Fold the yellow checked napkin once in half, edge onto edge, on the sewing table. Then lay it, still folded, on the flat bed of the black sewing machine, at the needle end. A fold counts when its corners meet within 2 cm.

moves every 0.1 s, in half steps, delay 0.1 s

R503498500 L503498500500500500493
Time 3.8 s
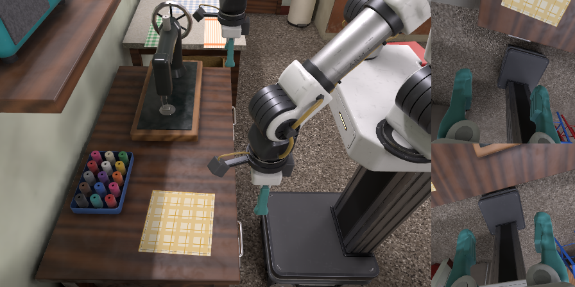C548 R517612426500600500501500600072e585522437 L528623324500600500501500600072e586522344

R501508494500492503500 L493508505500508500500
R498522484497478507500 L483524510500522500485
R497536475496466508500 L472540515500534500500
R495540472496460508500 L465546517500540500493
R494540470495460511500 L465548520500542500500
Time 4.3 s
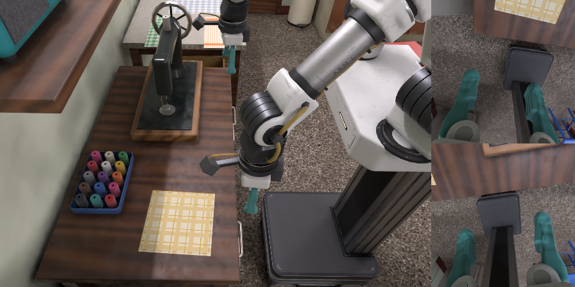C548 R516617422497600498486501599072e584523436 L524628326501600500516500599053e582524343

R495540469495460511500 L465548520500544503492
R498540470495460511500 L465548520500542503500
R498540470495458511500 L464548518500544503492
R495540469495458511500 L462548519501542502500
R495540469495460511500 L464548518500542500492
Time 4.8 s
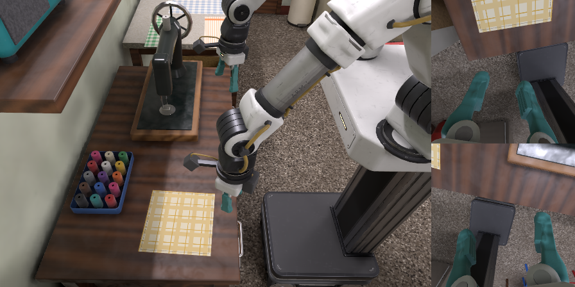C548 R514627415490599493454502589072e579525435 L515640331500600500549500587034e570531340

R495540469495460511500 L464548518500542500500
R498540470494460512500 L465546520500544503493
R498540470494460512500 L465546520500542503500
R498540470495460511500 L465548520500542503492
R495540469495460511500 L464548518500542500500
